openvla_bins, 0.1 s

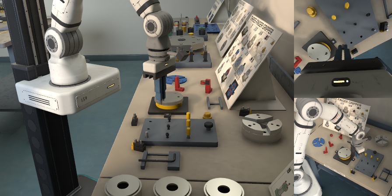R 43 -7 971, 5 92 39, -60 33 -73, 7. Base. Camera 468, -5 -92 -39

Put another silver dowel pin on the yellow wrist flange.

137 121 142 128 128 128 0 128 128 128
